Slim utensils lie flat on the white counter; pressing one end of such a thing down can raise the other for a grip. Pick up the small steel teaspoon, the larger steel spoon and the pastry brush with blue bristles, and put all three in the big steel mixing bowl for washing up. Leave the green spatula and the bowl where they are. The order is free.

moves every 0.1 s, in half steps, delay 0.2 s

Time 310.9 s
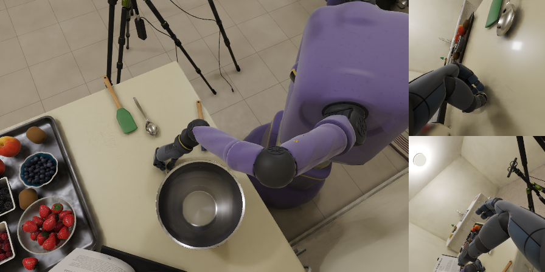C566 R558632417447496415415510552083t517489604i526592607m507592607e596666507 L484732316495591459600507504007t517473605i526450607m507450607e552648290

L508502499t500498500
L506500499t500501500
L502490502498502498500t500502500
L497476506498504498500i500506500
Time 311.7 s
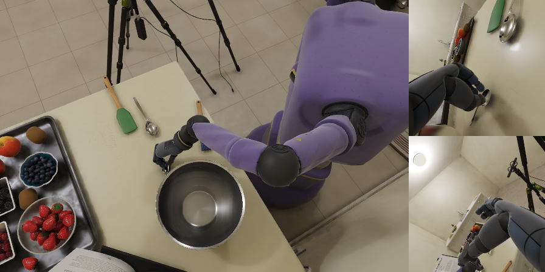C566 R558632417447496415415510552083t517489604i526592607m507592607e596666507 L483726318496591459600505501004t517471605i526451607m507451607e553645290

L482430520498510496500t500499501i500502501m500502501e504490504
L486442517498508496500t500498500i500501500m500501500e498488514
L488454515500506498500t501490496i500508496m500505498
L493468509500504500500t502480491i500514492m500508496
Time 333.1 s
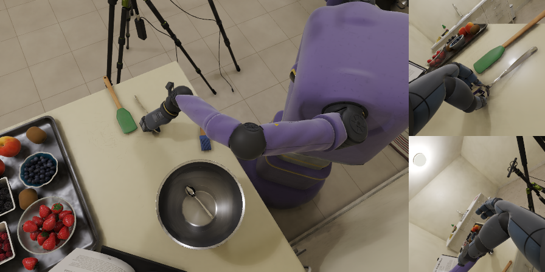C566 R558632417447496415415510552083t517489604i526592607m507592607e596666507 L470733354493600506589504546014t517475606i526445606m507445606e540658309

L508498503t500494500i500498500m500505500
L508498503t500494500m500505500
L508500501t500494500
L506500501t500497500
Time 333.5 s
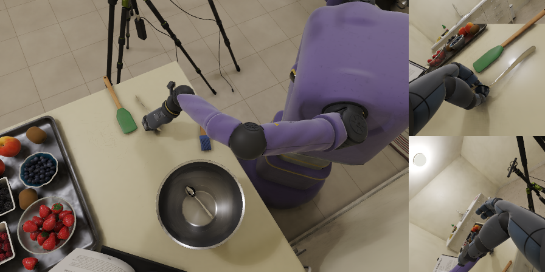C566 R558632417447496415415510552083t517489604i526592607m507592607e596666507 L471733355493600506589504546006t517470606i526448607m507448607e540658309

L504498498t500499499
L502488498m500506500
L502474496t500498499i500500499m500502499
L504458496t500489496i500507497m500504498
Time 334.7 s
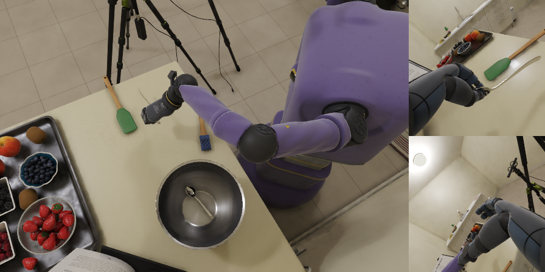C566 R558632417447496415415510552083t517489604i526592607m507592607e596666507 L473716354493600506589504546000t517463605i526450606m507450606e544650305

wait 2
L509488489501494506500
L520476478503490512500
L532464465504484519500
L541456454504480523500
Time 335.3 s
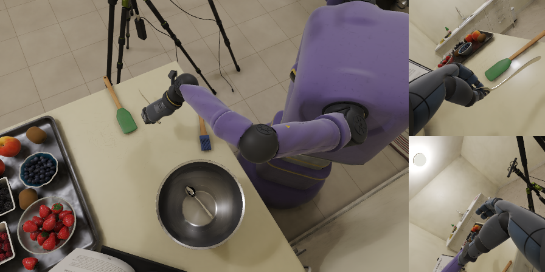C566 R557632417447496415415510552083t517489604i526592607m507592607e596666507 L474715353491599506588505547000t517463605i526450606m507450606e545649304

L546452449503478525500
L548448445503474525500t503483492i500513494e534490447
L551450441503472525500t503480491i500515493m500508497
L555452436504472523500t504478489i500516492m500509496
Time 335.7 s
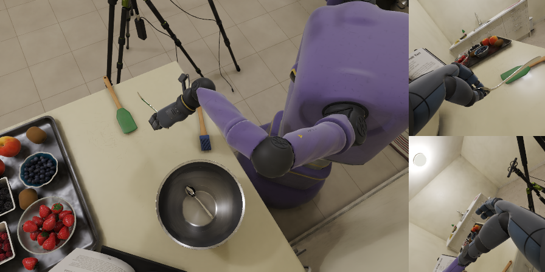C566 R558632417447496415415510552083t517489604i526592607m507592607e596666507 L482705342471596506577519561000t517463605i526450606m507450606e554644291

L560454430504470519500t504477488i500517491m500510495
L564458427505468513500
L565464423504466504500e540516448
L567472421504466498500
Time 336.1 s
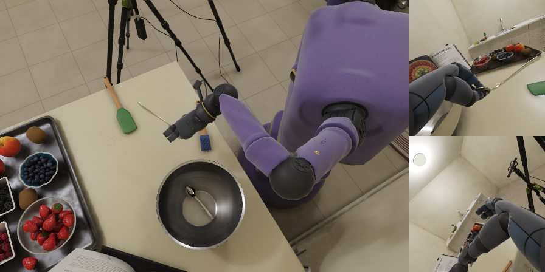C566 R558632417447496415415510552083t517489604i526592607m507592607e596666507 L494695328455590501558528577000t517463605i526450606m507450606e563644279

L567480419505468492500e548518451
L567486417505468487500e553506459
L563492420506468481500e552500465
L561496422507470477500e552502469
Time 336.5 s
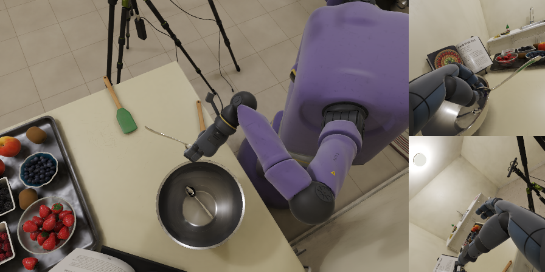C566 R558632417447496415415510552083t517489604i526592607m507592607e596667507 L507690312456590495540524588000t517463605i526450606m507450606e571648269

L561504422507472475500e552508469
L558512426509472475500e549510473
L551528435509474475500e542502482
L545548442509476473500e535486492
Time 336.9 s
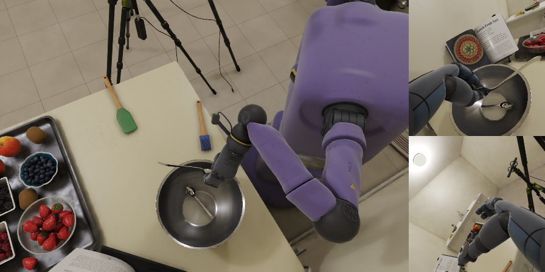C566 R558632417447496415415510552083t517489604i526592607m507592607e596667507 L520690295472596492522515596000t517463605i526450606m507450606e584650261

L531570459511480473500e517470506
L517580476510486479500e494464517
L509572489508492485500e482476518
L507552495505496490500e481496508
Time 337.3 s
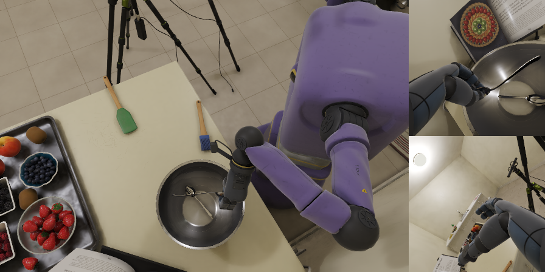C566 R558632417447497415415510552083t517489604i526592607m507592607e596667507 L530704282494600497505503600000t517463605i526450606m507450606e591647260

L504538498502498496500
L502530498t504480490i500515492
L502516500t503485493i500512494m500507496
L502504500t502488495i500509496m500505497
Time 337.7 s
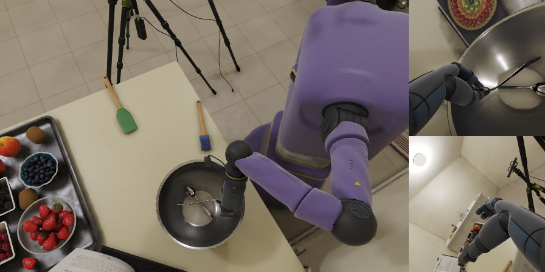C566 R558632417447496415415510552083t517489604i526592607m507592607e596666507 L531716281500600500502500600000t517463605i526450606m507450606e588648261

L504496500t501496499i500503499m500502500
Lt500501500i500499500m500499500
Lt500502500i500497500m500497500
L502496500t500504500i500495500m500495500
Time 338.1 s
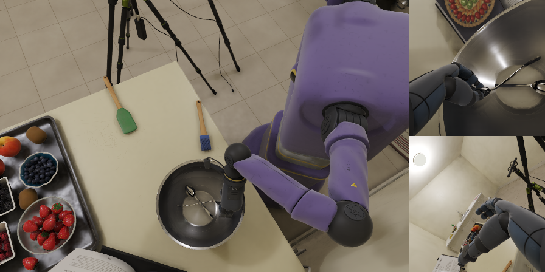C566 R558632417447497415415510552083t517489604i526592607m507592607e596667507 L531717281500600500502500600000t517464605i526450606m507450606e588648260

Lt500518500i500485500m500486500
Li500488500m500488500
Lt500512500i500494500
Lm500499500
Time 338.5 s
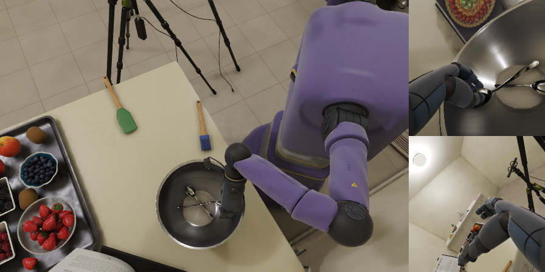C566 R558632417447497415415510552083t517489604i526592607m507592607e596667507 L531717281500600500502500600012t517470606i526443607m507443607e588648260

Lm500501500
hold
hold
hold
hold
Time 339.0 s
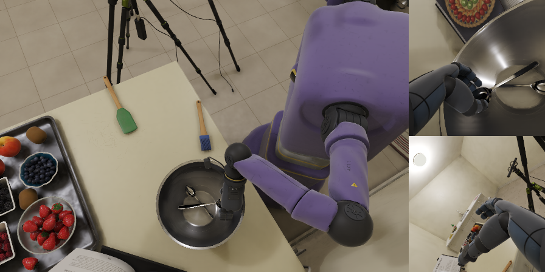C566 R558632417447497415415510552083t517489604i526592607m507592607e596667507 L531717281500600500502500600030t517482605i526437607m507437607e588648260

R504494500 L504492500
R506482501e499498494 L504480500e498484504
R508466501500500502500e501488492 L504466500e498466504
R508454499e505478492 L506454501500500502500e500456504
R506446501e507470491 L506446501e502452504
R504448500e509470493 L502448500e500452504
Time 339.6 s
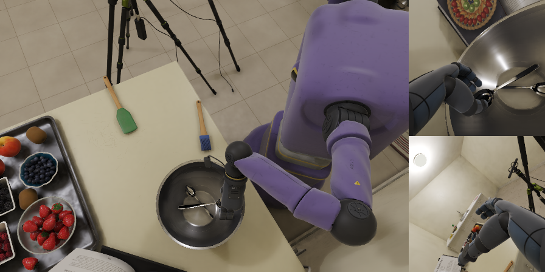C566 R558627417447496415415509552083t517489604i526592607m507592607e597663505 L531712281500600500502500600030t517482605i526437607m507437607e589641261

R502454502e511470495 L502452500e497454506
R502458502e510472497 L502456500e497454506
R502460502e510472497 L504458500e497456506
R502462502e508474497 L504460500e495456506
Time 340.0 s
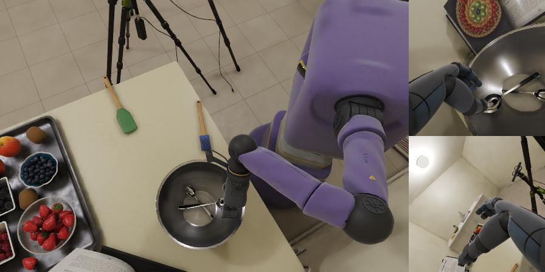C566 R558616417448496415415509552083t517489604i526592607m507592607e599655504 L531701281499600500502500600030t517482605i526437607m507437607e589631262

R502460502e509472495 L502458500e495452508
R502458502e509470495 L502458500e495448510
R502458502e509470495 L502458502e495448511
R500466502e506478497 L502464502e493452511
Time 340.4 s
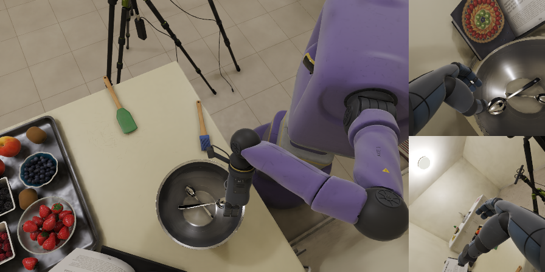C566 R558608417447496415415509552083t517489604i526592607m507592607e601649503 L531693281500600500502500600030t517482605i526437607m507437607e589620263

R500480502e506488497 L502478500e489462511
R500494502500500498500e502500498 L502490500
L502498502500500500500
hold
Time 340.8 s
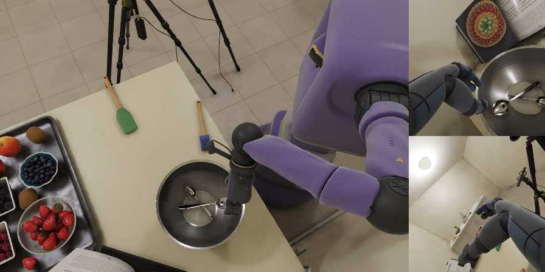C566 R558602417448496415415509552083t517489604i526592607m507592607e602645502 L531687281500600500502500600030t517482605i526437607m507437607e588612264

L502494500
hold
L504496504500502502500t500510500i500491500m500491500
L500498518498508504500i500490500m500490500
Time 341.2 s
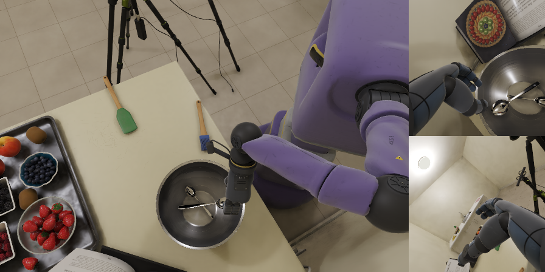C566 R557603417448497415415510552083t517489604i526592607m507592607e602646502 L531687281500600500502500600030t517482605i526437607m507437607e588612265

L498502534495514510500
L497504550494522515500i500497500m500497500
L495506562494528519500
L493506568494530519500
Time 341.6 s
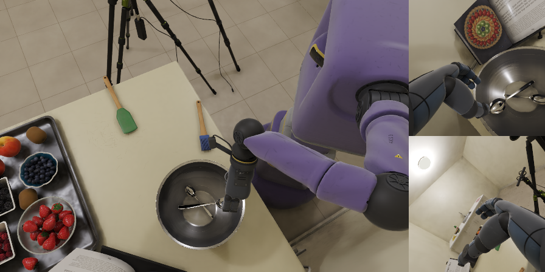C566 R557602417448497415415510552083t517489604i526592607m507592607e602646502 L530688285496600498508502600047t517491606i526428607m507428607e587611266

L492506570492530519500
L493508568492530521500
L493510568494530519500
L493510566494532517500
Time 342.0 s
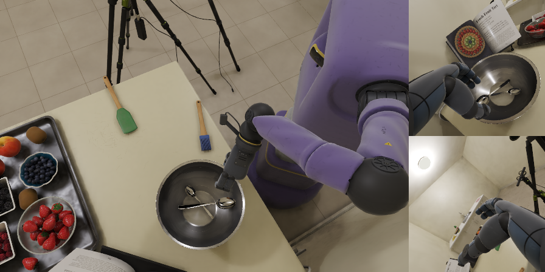C566 R557602417447497415415510552083t517489604i526592607m507592607e602645502 L527690301479598495531511594049t517492605i526427607m507427607e577608275

L493510564494532517500
L495512564494534517500e458518536
L495514560492534515500e459532526
L494518556493534511500e464534520
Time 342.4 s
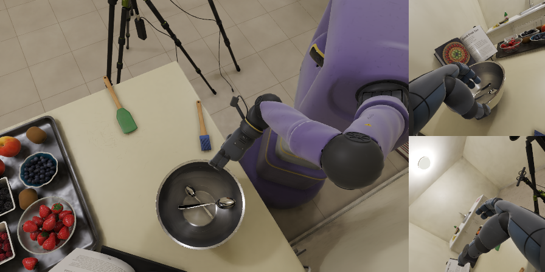C566 R557602417447497415415510552083t517489604i526592607m507592607e602645502 L525693314467594497549520585049t517492605i526427607m507427607e570608282

L492520553493536509500e468536519
L493520549491536507500e471526523
L495522546489536505500
L496526538490536501500
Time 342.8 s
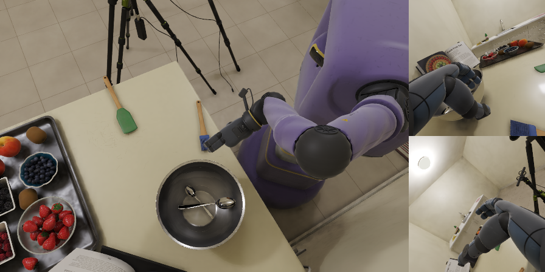C566 R557602417447497415415510552083t517489604i526592607m507592607e602645502 L523697327458591502567530568049t517492605i526427607m507427607e562615287

L495528530490534495500e492524499
L496530520489532491500e498526486
L497532510487532489500
L499530506488530485500
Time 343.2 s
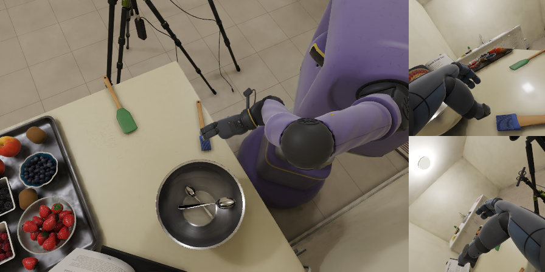C566 R558603417448497415415510552083t517489604i526592607m507592607e601646502 L521704336460592506584534542049t517492605i526427607m507427607e558620290

L502528502488524485500e504508486
L500520500491518489500e504514482
L500512500495512493500e501510488
L502504500496506496500e500504496
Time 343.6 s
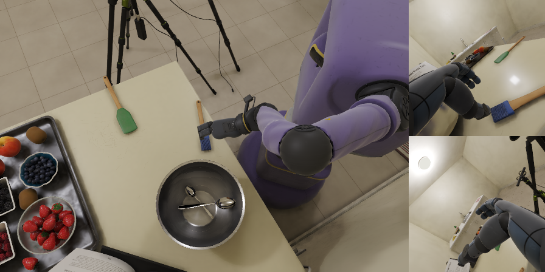C566 R558602417448497415415510552083t517489604i526592607m507592607e602645502 L521711337471596505594527520049t517492605i526427607m507427607e559621288

hold
hold
hold
hold
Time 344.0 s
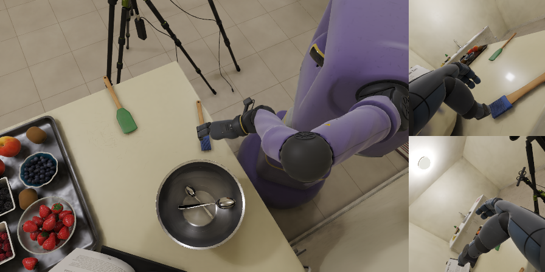C566 R558603417448497415415510552083t517489604i526592607m507592607e602646502 L521713337474597504596525516049t517492605i526427607m507427607e559622287

L500508504499500494500
L493524507498500486500
L489540513496500477500e481510528
L486550517497500472500e480524522
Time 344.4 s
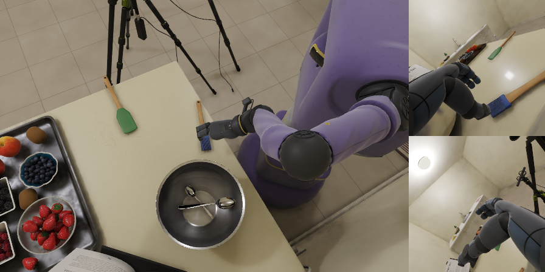C566 R558602417448497415415510552083t517489604i526592607m507592607e602645502 L520716338479598503597520516049t517492605i526427607m507427607e558622290

L488552515497500474500e479526524
L491550511498500480500e479526530
L495540508499502490500
L500530502
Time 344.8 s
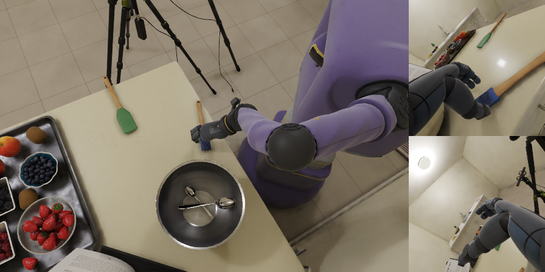C566 R557603417448497415415510552083t517489604i526592607m507592607e601645502 L518726341497600501599503516049t517492605i526427607m507427607e554626294

L502524498500500500500
L502518500
L502508500
L504506498
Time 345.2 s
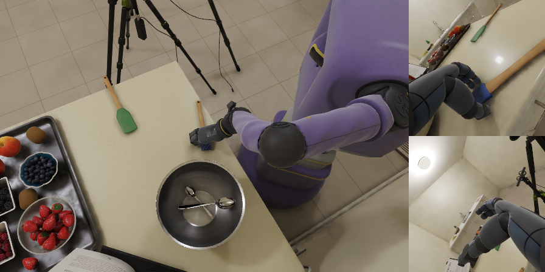C566 R558602417448497415415510552083t517489604i526592607m507592607e602645502 L517733341500600500599500515049t516492605i526427607m507427607e552631297

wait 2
L504502498t502500501
L504498498t502493500i500505500m500505500
Lt501494500
Lt501495500i500505500m500505500
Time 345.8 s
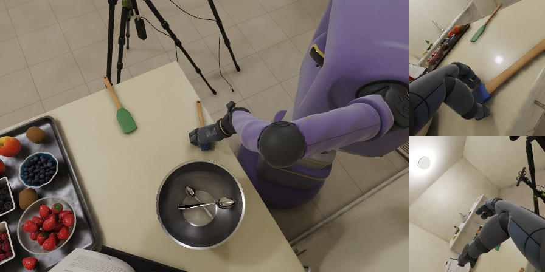C566 R557602417448497415415510552083t517489604i526592607m507592607e602646502 L517733341500600500599500515049t516493606i526427607m507427607e551631297

Lt500496500i500505500m500505500
Lt500496500i500505500m500505500
Lt500496500i500505500m500505500
Lt500495500i500505500m500505500
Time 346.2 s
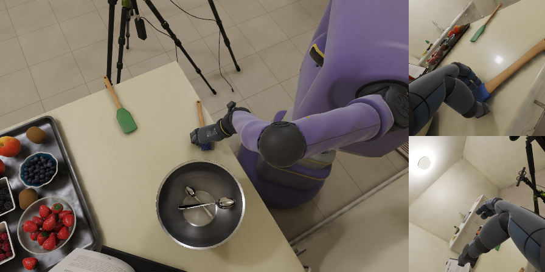C566 R558602417447497415415510552083t517489604i526592607m507592607e602645502 L518733341500600500599500515039t516489606i526434607m507434607e551631297

Li500505500m500505500
Lt500499500i500500499m500505500
Lt500496499i500502499m500501499
Lt501492499i500504498m500502499
Lt501487498i500507498m500504499
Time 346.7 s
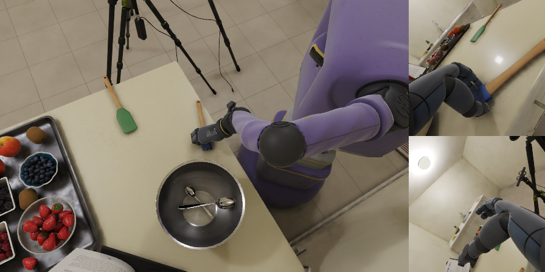C566 R558602417448497415415510552083t517489604i526592607m507592607e602645502 L517733341500600500599500515033t516488606i526439607m507439607e551631297

hold
Lt501487498i500508498m500504499
L502496498
L502486498
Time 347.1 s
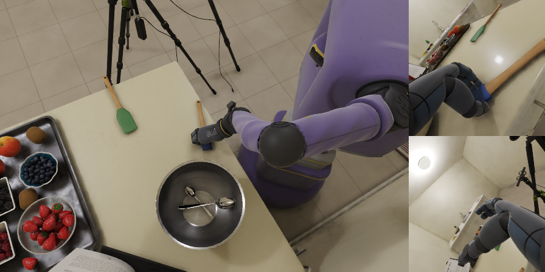C566 R558602417448497415415510552083t517489604i526592607m507592607e602645502 L518733341500600500599500515032t517486605i526439606m507439606e551631297

L502470498
L502454496
L502442496
L502440496
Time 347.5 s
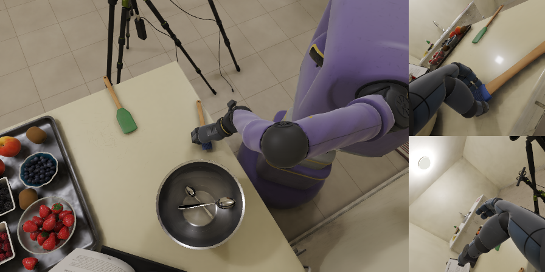C566 R557602417448497415415510552083t517489604i526592607m507592607e602645502 L518728341500600500599500515031t517486605i526439606m507439606e553627295

L503442494
L502454496e518474482
L502466498e512490485
L502482498e505498492
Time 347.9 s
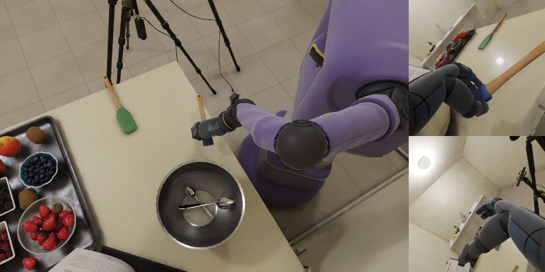C566 R558602417448497415415510552083t517489604i526592607m507592607e602645502 L518717340500600500599500515031t516486605i526439606m507439606e557620293

hold
hold
hold
hold
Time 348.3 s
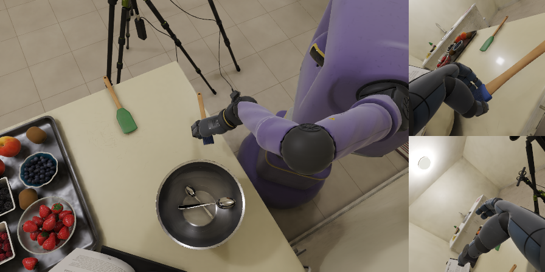C566 R558602417448497415415510552083t517489604i526592607m507592607e602645502 L518714340500600500599500515031t517486605i526439606m507439606e559618290

L504488496499498506500
L505478492500496514500
L505466487504494523500
L508458481505492527500
L509452477505490531500
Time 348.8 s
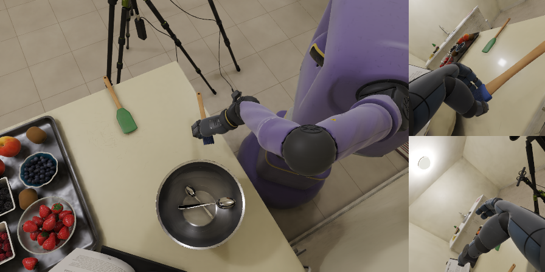C566 R557602417448497415415510552083t517489604i526592607m507592607e602645502 L518711338493600500598507517031t516486605i526439606m507439606e561618287

L509450471504488533500
L511448459504484533500
L510448445505482531500
L510452425504478523500
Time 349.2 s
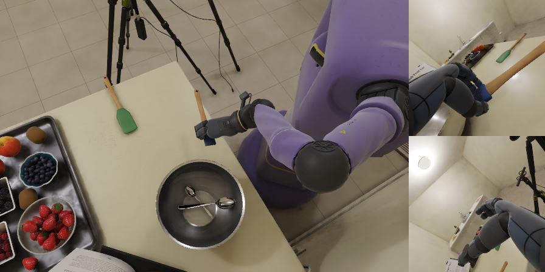C566 R558602417448497415415510552083t517489604i526592607m507592607e602645502 L518701333469595503592529526031t516486605i526439606m507439606e567619278

L512460411503478512500e577530422
L510476423502482502500e574540428
L509488439502486496500e562546446
L506490448503488494500e550520465
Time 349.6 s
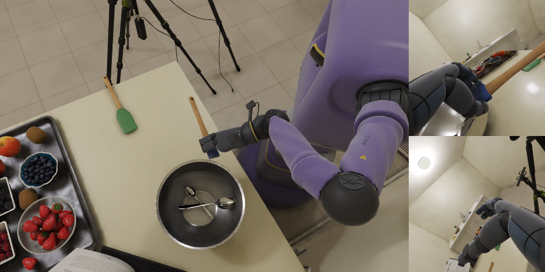C566 R558602417448497415415510552083t517489604i526592607m507592607e602645502 L520692318456590500583540539031t516486605i526439606m507439606e578623265

L506492446503488494500e538474488
L508492430501486490500e536434504
L509494415502482484500e544432505
L510496405504480480500e546440507
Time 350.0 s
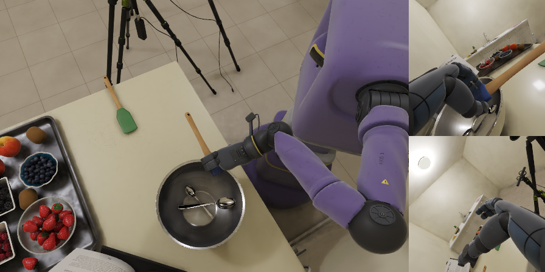C566 R557602417448497415415510552083t517489604i526592607m507592607e602645502 L521691305460592498580536548031t516486605i526439606m507439606e590626257

L509502400506480479500e537446512
L508518404507480477500
L507538414509482475500
L505562438513488475500
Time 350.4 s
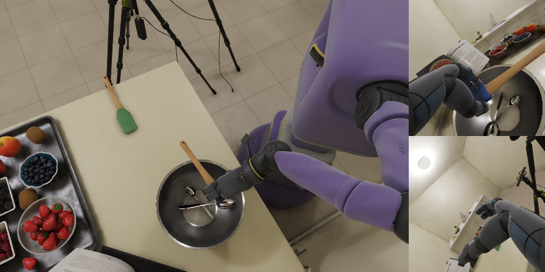C566 R558602417448497415415510552083t517489604i526592607m507592607e602645502 L523692282476597496576521561031t516486605i526439606m507439606e601611260

L502576464514492479500
L502568484510494485500
L503550494505498492500
L504536498502500496500
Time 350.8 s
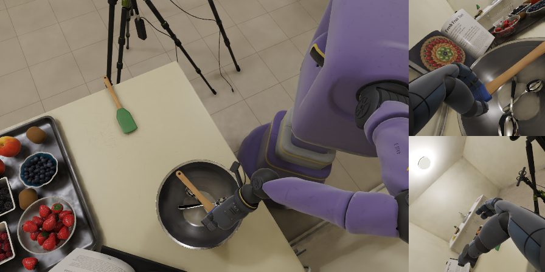C566 R557602417448497415415510552083t517489604i526592607m507592607e602646502 L524707270493600504573502569031t516486605i526439606m507439606e597617258

L504528500
L502516502
Lt501490499i500507498
Lt500496500i500502500m500501500
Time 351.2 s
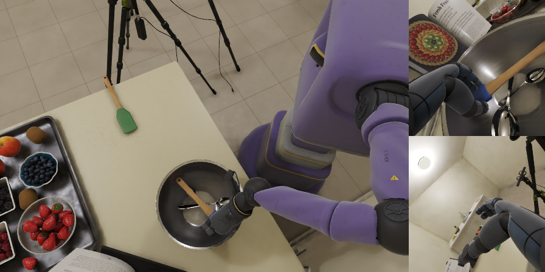C566 R558602417448497415415510552083t517489604i526592607m507592607e602645502 L524715270497600506572498569031t516486605i526439606m507439606e595622257

Lt500501500i500499500m500499500
Lt500503500i500497500m500497500
Lt500505500i500495500m500495500
Lt500506500i500491500m500491500
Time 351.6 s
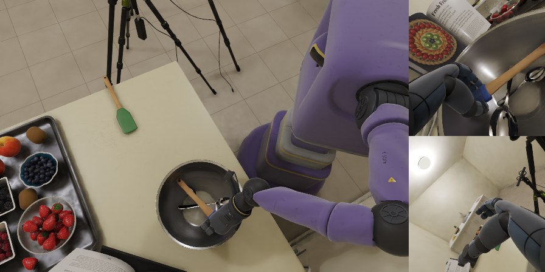C566 R558602417448497415415510552083t517489604i526592607m507592607e602645502 L524715270496600506572499569034t516488605i526438607m507438607e595623256

Lt500502500i500493500m500493500
hold
hold
Lt501499500
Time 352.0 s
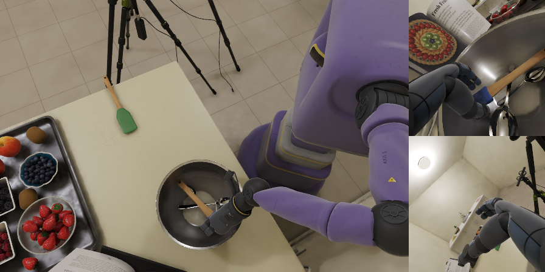C566 R557602417447497415415510552083t517489604i526592607m507592607e602645502 L524715270496600506572499569046t516492605i526430607m507430607e595623256

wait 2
L500480504
L497458508
L494434515498502502500
L491420525498504504500t500505500i500494500m500494500e508448521
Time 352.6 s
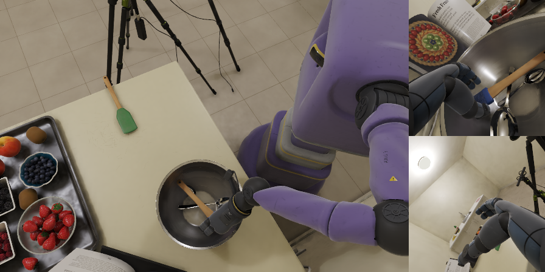C566 R557602417448497415415510552083t517489604i526592607m507592607e602645502 L523713270496600506572499569046t517491605i526429607m507429607e595622257

L489414541497508510500t500517500i500482500m500482500e510450521
L490416555495512513500t500518499i500480500m500480500
L493426564490516517500t500514498
L494440570488518521500
